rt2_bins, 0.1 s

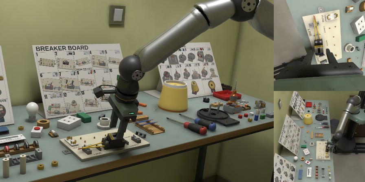R 705 88 79, 17 -25 -95, 51 -81 30, 46. Camera 601 1122 500, 5 -96 -27, -99 -7 9

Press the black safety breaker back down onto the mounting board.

0 128 128 127 128 128 128 148
